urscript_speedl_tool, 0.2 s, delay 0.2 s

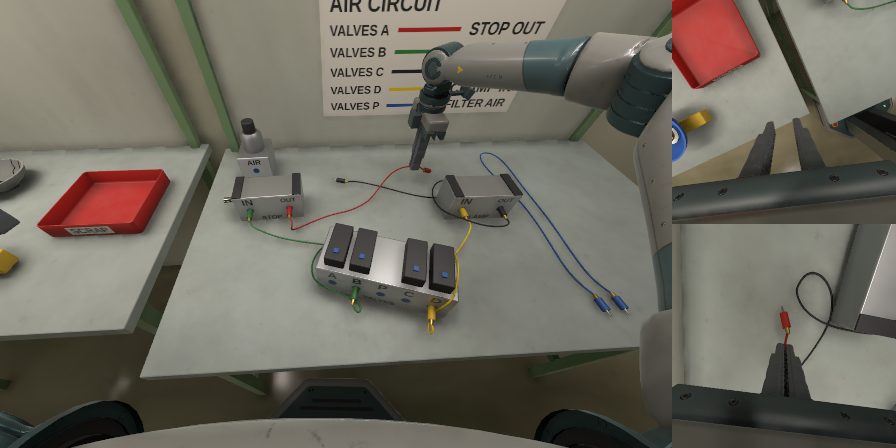R 229 455 595, 0 100 -1, 8 -1 -100, 3. L -471 262 221, 0 100 0, 97 0 -25, 29. Base. Camera 1319, 0 77 63, 100 0 0

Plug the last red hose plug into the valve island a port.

speedl(in_tool([-0.063, -0.005, 0.066, 0.00, 0.00, 0.00]), a=5) # right
rq_move(255) # right
speedl(in_tool([0.000, 0.000, 0.000, 0.00, 0.00, 0.00]), a=5) # left
rq_move(196) # left
set_base([0.000, 0.000, 0.00])
